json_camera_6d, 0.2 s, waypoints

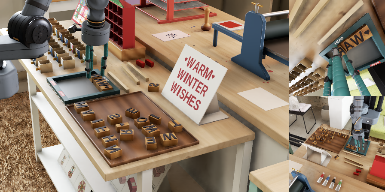R -190 -94 1819, -9 80 59, 44 56 -70, 47. Base. Camera 766, 1 -90 -44
{"arm": {"position": [-0.190, -0.094, 1.819], "rotation": [0.893, -0.194, 0.407, 0.441, 0.561, -0.700], "gripper": 0.047}, "base": [0.000, 0.000, 0.000]}

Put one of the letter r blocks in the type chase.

{"arm": {"position": [-0.189, -0.092, 1.818], "rotation": [0.893, -0.196, 0.406, 0.441, 0.562, -0.700], "gripper": 0.042}, "base": [0.000, 0.000, 0.000]}
